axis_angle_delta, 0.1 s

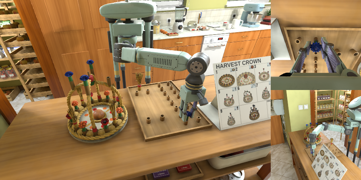R 756 346 66, 0 0 -100, 34 -94 0, 31. Base. Camera 1268 187 522, -83 -12 -54, -12 99 -4

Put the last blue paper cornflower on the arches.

position: 0.0 0.1 1.1; rotation: 0.30 0.90 0.31 0.1; gripper: 2.8
base: 0.0 0.0 0.0
